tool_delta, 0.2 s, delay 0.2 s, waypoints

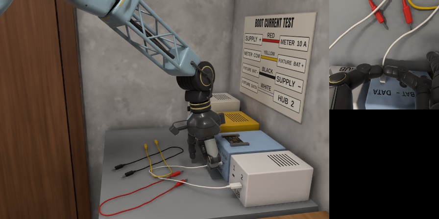R 138 410 795, 19 98 0, -16 3 99, 0, tips 0 -14 159, 30 96 176, 0 9 160, -30 95 176. Camera 1261, 0 28 96, 100 0 0

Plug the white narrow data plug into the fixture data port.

R494501501500500498500t500513492i500499501m500482488r500500501
